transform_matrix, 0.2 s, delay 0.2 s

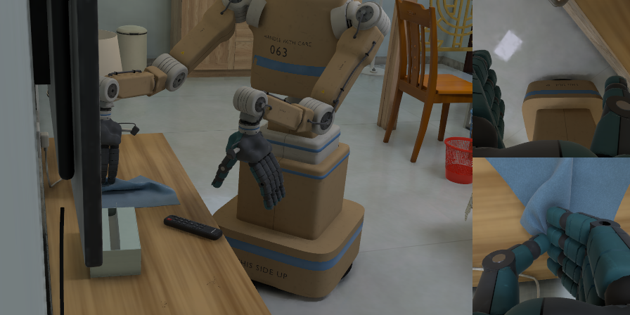R 712 -366 515, 11 -1 -99, 75 65 8, 0, tips 0 -15 180, 43 4 183, 14 4 183, -14 4 184, -43 4 183. L 576 69 535, -5 0 -100, 0 -100 0, 156, tips 0 97 180, 43 -93 183, 14 -93 183, -14 -93 183, -43 -93 183. Camera 2082 772 1268, -84 -41 -36, -46 89 6
right matrix: -0.647 0.754 0.112 0.712 0.758 0.652 -0.009 -0.366 -0.079 0.079 -0.994 0.515; gripper: 0.000; thumb: 0.000 -0.015 0.180; index: 0.043 0.004 0.183; middle: 0.014 0.004 0.183; ring: -0.014 0.004 0.184; little: -0.043 0.004 0.183
left matrix: 0.999 0.001 -0.050 0.576 0.001 -1.000 -0.002 0.069 -0.050 0.002 -0.999 0.535; gripper: 0.156; thumb: 0.000 0.097 0.180; index: 0.043 -0.093 0.183; middle: 0.014 -0.093 0.183; ring: -0.014 -0.093 0.183; little: -0.043 -0.093 0.183

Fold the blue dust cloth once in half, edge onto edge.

right matrix: -0.648 0.753 0.115 0.737 0.757 0.653 -0.010 -0.347 -0.083 0.080 -0.993 0.505; thumb: 0.000 0.004 0.171; index: 0.043 -0.004 0.180; middle: 0.014 -0.004 0.180; ring: -0.014 -0.004 0.180; little: -0.043 -0.004 0.180
left matrix: 0.999 0.001 -0.051 0.576 0.001 -1.000 -0.002 0.069 -0.051 0.002 -0.999 0.535
